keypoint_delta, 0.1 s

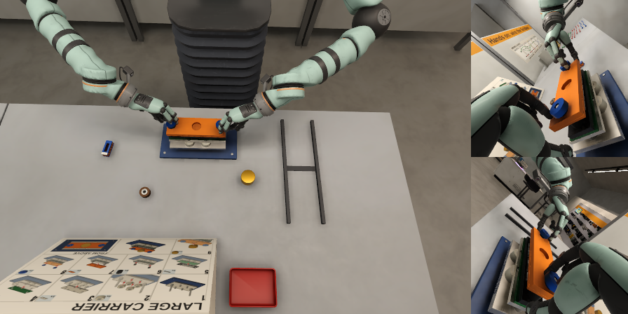R -175 686 401, 32 94 -12, 88 -34 -33, 25, tips 13 12 104, 15 63 105, 5 36 62. L 2 685 376, -32 94 -13, 86 34 37, 26, tips 12 -12 104, 13 -66 105, 6 -36 62. Base. Camera 792, 2 92 39, 100 -3 0

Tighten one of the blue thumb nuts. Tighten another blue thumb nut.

R511495488475504507488508503t499500500i497512500m500500500 L479495498522503509512508505t500500500i500499500m500500500 B500500500
